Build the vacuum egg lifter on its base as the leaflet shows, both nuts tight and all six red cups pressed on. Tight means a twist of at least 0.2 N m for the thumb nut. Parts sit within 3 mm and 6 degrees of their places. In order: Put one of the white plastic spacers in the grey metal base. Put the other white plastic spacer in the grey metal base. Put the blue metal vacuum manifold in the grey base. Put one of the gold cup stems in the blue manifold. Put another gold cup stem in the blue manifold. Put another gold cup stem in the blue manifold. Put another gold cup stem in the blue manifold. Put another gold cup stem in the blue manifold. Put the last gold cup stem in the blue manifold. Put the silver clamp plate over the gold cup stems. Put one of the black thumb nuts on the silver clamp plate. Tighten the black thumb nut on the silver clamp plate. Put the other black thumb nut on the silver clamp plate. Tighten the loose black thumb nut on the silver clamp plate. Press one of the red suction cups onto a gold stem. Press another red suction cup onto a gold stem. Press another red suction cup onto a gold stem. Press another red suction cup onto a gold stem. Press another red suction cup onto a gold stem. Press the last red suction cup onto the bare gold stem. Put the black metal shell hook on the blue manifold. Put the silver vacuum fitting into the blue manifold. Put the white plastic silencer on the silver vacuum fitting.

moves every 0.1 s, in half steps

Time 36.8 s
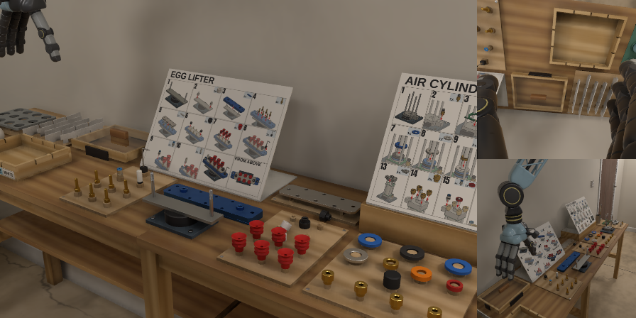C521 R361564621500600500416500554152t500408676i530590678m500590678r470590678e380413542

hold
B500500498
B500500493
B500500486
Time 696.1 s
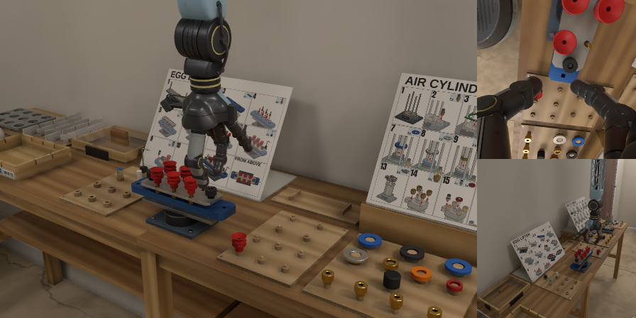C521 R485609511502600504547496588038t500468676i530622659m500530678r470624657e475425502

R544506445500534500500
R544506448500534500500t500499500m500501500
R543506446501534499500
R537516452501528499500
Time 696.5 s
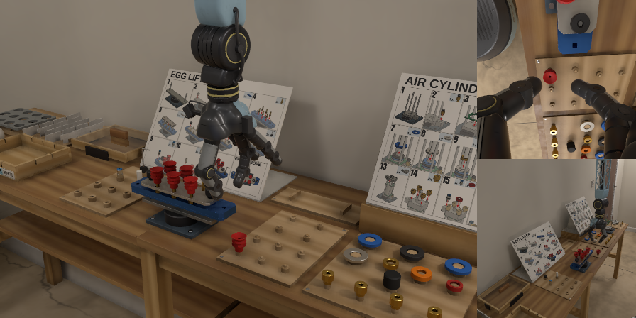C521 R495611500504600504568495573039t500468676i530622659m500530678r470624657e484426493

R527534464500518500500
R516550477500510500500
R510558485
R509558489
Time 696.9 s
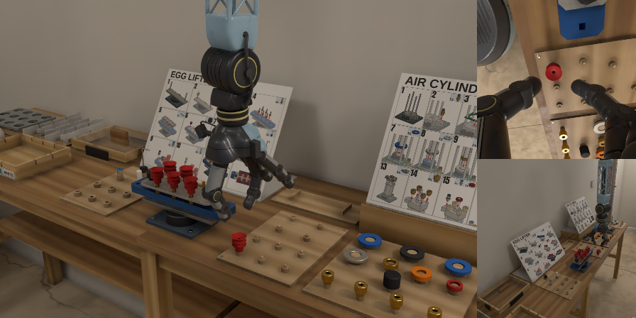C521 R498622495504600503573495569039t500468676i530622659m500530678r470624657e490435489

R506556492
R503550494
R500542497
R500534500
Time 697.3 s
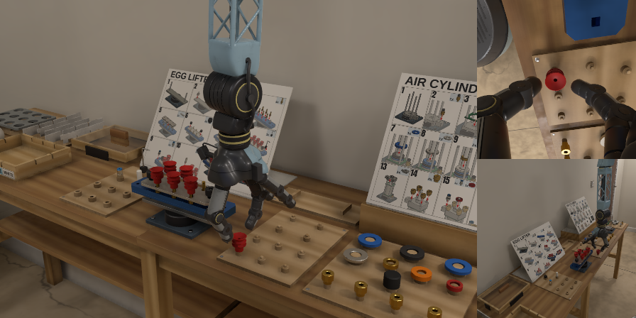C521 R499632494504600503572495569039t500468676i530622659m500530678r470624657e493446489

R501528501
R500522500
R500514500
R501506499
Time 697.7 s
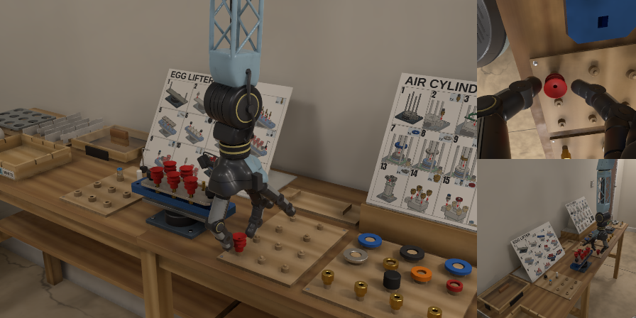C521 R499636494504600503572495569040t500468676i530622659m500531678r470624657e493451490

hold
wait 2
Rt500502499i500502498m500497499
Rt500505498i500501499m500492498r500497503
Rt500504500i500503497m500497500r500501500
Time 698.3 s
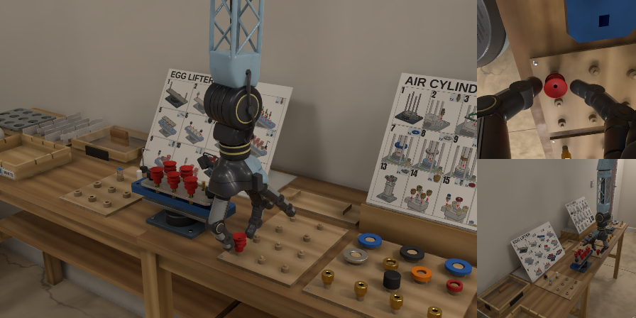C521 R499636494504600503572495569035t500469675i530621660m500527677r470624657e494451490

Rt500504501m500497501
Rt500503501m500497501r500501499
Rt500505500m500496500
Rt500506500m500495500
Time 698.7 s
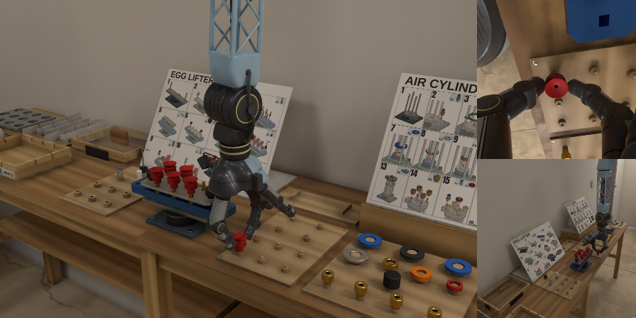C521 R499636494504600503572495569028t500473676i530621660m500524678r470624658e494451490

Rt500503499i500503497m500496499r500501499
Rt500506498i500500499m500488496r500498501
Rt500510496i500496503m500482493r500494505
Rt500511496i500494505m500482493r500492506
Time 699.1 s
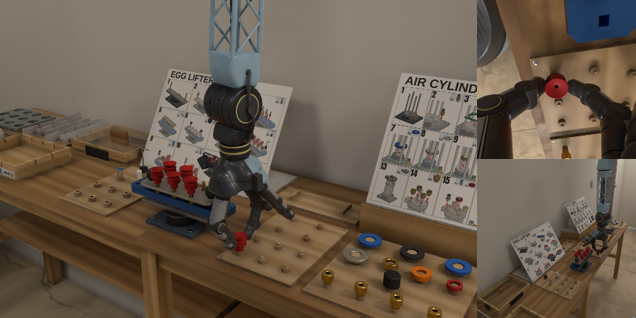C521 R499636494504600503572495569025t500475676i530617664m500523678r470618663e494451490

Rt500512496i500495504m500482494r500493505
Ri500496503r500496503
Ri500496503r500499501
hold
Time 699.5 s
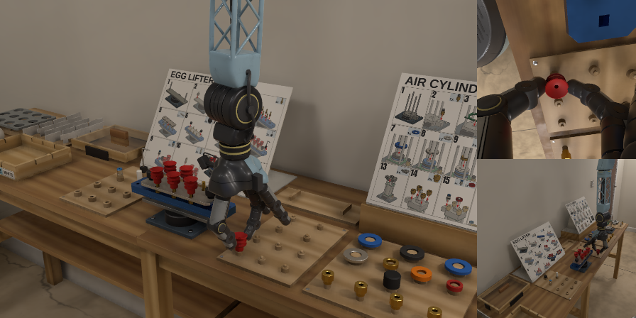C521 R499636494504600503572495569024t500475676i530611669m500523678r470608670e494451490

R497498500
R499494501
R500490500
R500484500
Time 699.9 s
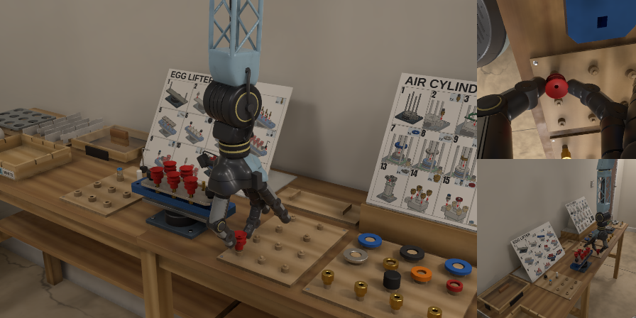C521 R499635494504600503572495569024t500475676i530609670m500523678r470609670e493450490

R500476500
R501468501
R499464501
R497460503
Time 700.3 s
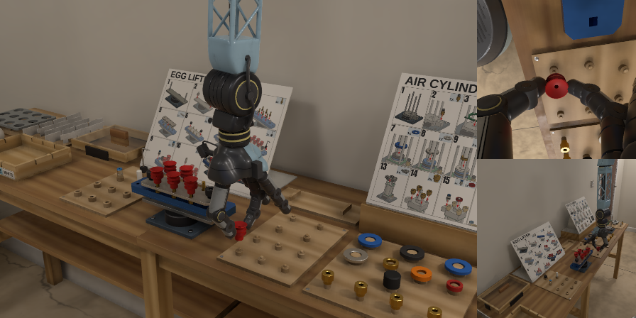C521 R499629494504600504572494569024t500475676i530609670m500523678r470609670e492444489

R496452504
R494446508
R491440511
R492434512
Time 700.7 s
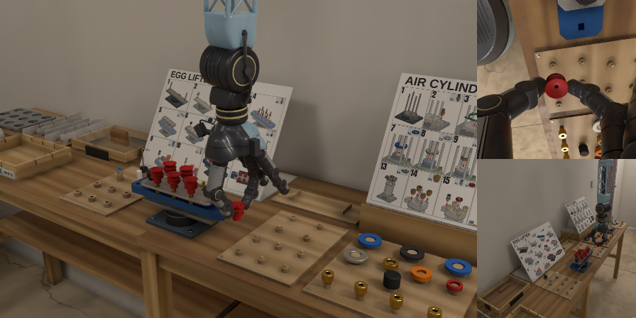C521 R498618496504600504572494569024t500475676i530609670m500523678r470609670e489433489

R492432515
R491436519499502501500
R485450528499510501500
R477472540499522501500
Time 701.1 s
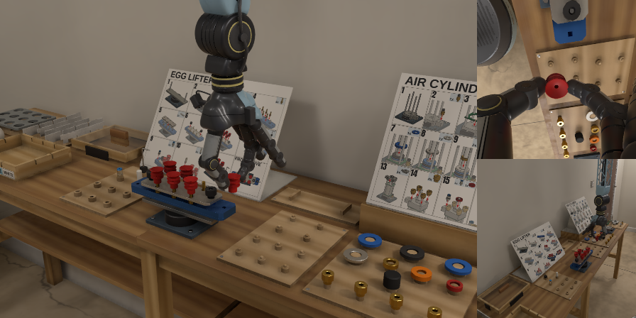C521 R496604500504600503574495567024t500475676i530609670m500523678r470609670e483420490

R473490547499530501500
R473498553500532500500
R473500553500532500500
R473500550500532500500
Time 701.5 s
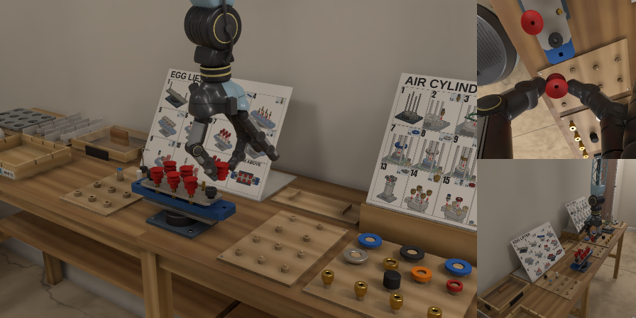C521 R490603511504600502588495548024t500475676i530609670m500523678r470609670e475419500

R473500550500530500500
R473500547500528500500
R474500543500526500500
R479502539500524500500
